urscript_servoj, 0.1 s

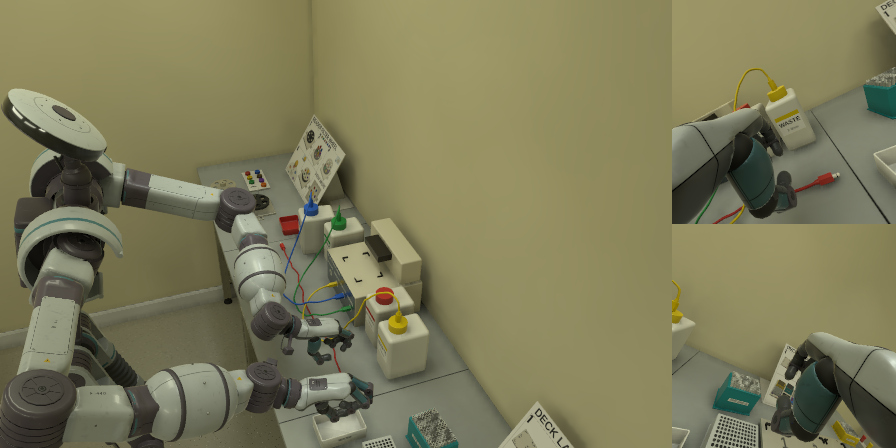R joints 70 101 -82 116 -4 -29 101, 591 -645 243, 52 -14 -84, 82 -22 54, 16, tips 24 33 133, 26 84 135, 8 54 93. L joints 83 -5 -102 85 17 -88 110, 651 -325 90, 33 -8 -94, -94 -13 -32, 15, tips 24 -33 133, 26 -83 135, 8 -54 93. Torso joints 550. Base. Camera 250 -1488 1394, 27 78 -56, 95 -33 0
servoj([1.2139, 1.7571, -1.4260, 2.0180, -0.0686, -0.5123, 1.7546]) # right
rq_move(221) # right
set_thumb([0.024, 0.033, 0.133]) # right
set_index([0.026, 0.084, 0.135]) # right
set_middle([0.008, 0.054, 0.093]) # right
servoj([1.4438, -0.0942, -1.7763, 1.4889, 0.2888, -1.5411, 1.9192]) # left
rq_move(222) # left
set_thumb([0.024, -0.033, 0.133]) # left
set_index([0.026, -0.083, 0.135]) # left
set_middle([0.008, -0.054, 0.093]) # left
set_torso([0.550])
set_base([0.000, 0.000, 0.0000])

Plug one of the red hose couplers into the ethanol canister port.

servoj([1.2149, 1.7578, -1.4264, 2.0185, -0.0705, -0.5113, 1.7567]) # right
set_index([0.025, 0.084, 0.135]) # right
servoj([1.3245, -0.0996, -1.7335, 1.4245, 0.1372, -1.4835, 1.8469]) # left
